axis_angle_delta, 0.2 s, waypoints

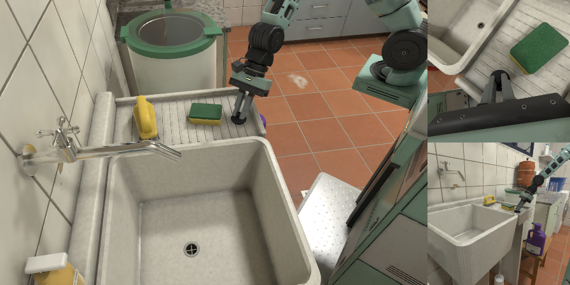R 540 278 221, -1 53 -85, 100 3 0, 13. Camera 213 849 810, 40 -54 -74, -81 -59 -1

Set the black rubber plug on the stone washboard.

position: 0.0 0.0 0.0; rotation: -0.03 -1.00 0.05 0.1; gripper: 4.1
